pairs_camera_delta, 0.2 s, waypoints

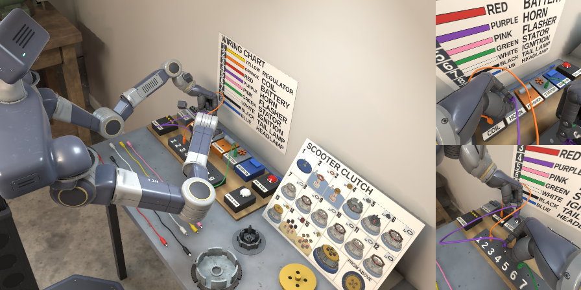R -85 -28 1604, -46 50 73, 52 -52 68, 1, tips 14 35 125, 16 57 127, 6 45 64, -10 42 58, -22 41 52. L -26 -101 1689, 17 96 21, -91 23 -34, 1, tips 14 -35 125, 16 -56 126, 7 -45 63, -10 -43 56, -22 -41 52. Base. Camera 1114, 4 -77 -63

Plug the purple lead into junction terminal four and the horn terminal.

R: position x=-1 y=+14 z=+17 rotation rx=+0.5 ry=-0.3 rz=+0.4 grip=-1 thumb thumb_x=+2 thumb_y=+9 thumb_z=-2 index index_x=+1 index_y=-9 index_z=-2 middle middle_x=+0 middle_y=+0 middle_z=+1 ring ring_x=+0 ring_y=+0 ring_z=+1 little little_x=+0 little_y=+0 little_z=+1 | L: position x=+2 y=+17 z=+16 rotation rx=-0.5 ry=+0.0 rz=-0.4 grip=-1 thumb thumb_x=+2 thumb_y=-11 thumb_z=-3 index index_x=+2 index_y=+11 index_z=-4 middle middle_x=+0 middle_y=+0 middle_z=+0 ring ring_x=+0 ring_y=+0 ring_z=+1 little little_x=+1 little_y=+0 little_z=+0 | base forward=+0 left=+0 turn_left=+0.0
